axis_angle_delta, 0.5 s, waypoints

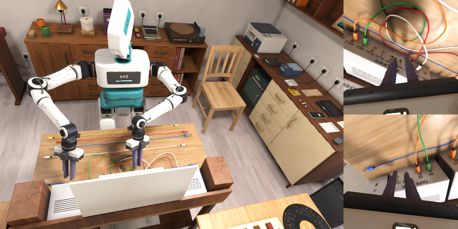R 637 -314 89, 41 -12 -91, 47 88 9, 23. L 620 32 87, 46 -6 -89, -49 82 -31, 22. Base. Camera 1222 -79 1151, -65 27 -71, 23 96 16

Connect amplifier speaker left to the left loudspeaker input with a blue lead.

right position: -0.5 -4.7 -0.6; rotation: -0.02 0.02 -1.00 30.9
left position: -0.1 16.0 -0.4; rotation: 0.18 0.18 0.97 33.2
base: 0.0 0.0 0.0
